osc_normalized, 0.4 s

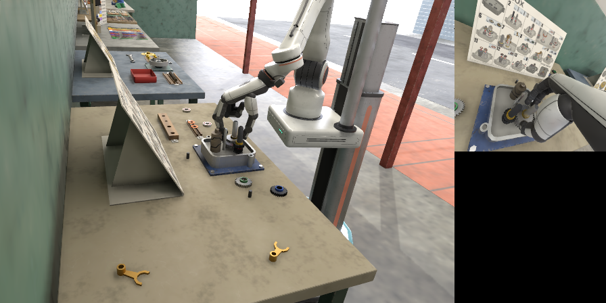R 419 291 83, 2 5 -100, 95 -31 0, 44, tips 22 34 177, 34 99 178, 9 99 178, -14 57 93, -30 55 84. Base. Camera 653 1309 534, -19 -87 -45, -98 16 9

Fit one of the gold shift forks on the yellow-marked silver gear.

[0.006, 0.006, 0.165, -0.002, 0.001, 0.015, 0.36, 0.000, 0.000, 0.000, 0.000, 0.000, 0.000, 0.000, 0.000, 0.000, 0.000, 0.000, 0.000, 0.000, 0.000, 0.000, 0.000, 0.000, 0.000]
